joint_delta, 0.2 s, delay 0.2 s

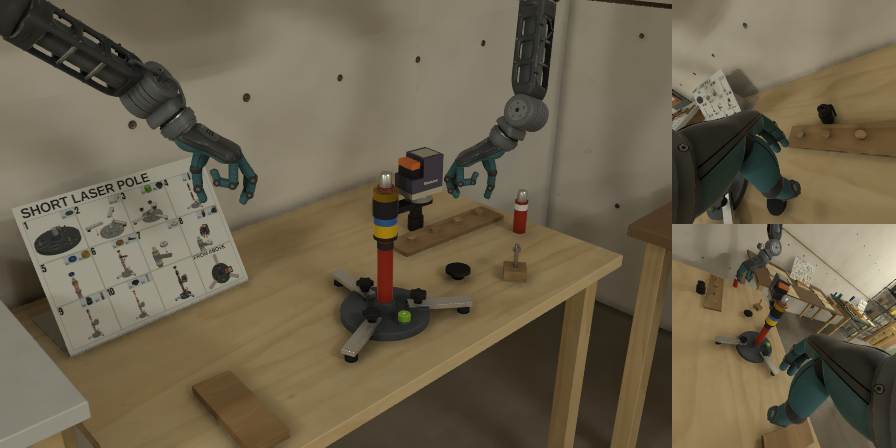R joints -23 84 -74 136 -58 -33 80, 53 -221 313, 0 0 -100, 63 78 0, 57, tips 15 11 124, 24 82 125, 7 83 125, -10 40 66. L joints 29 70 -103 92 103 -43 -140, 103 390 163, 0 0 -100, 80 59 0, 54, tips 15 -13 125, 24 -82 126, 6 -81 125, -10 -40 66. Torso joints 635. Base. Camera 1100 -804 805, -71 56 -42, 63 77 -2

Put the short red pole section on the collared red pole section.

R500499500500502500498501t500499500i500500500m500500500r500500500 L500501500500501499499499t500500500i500500500m500500500r500500500 B498583498
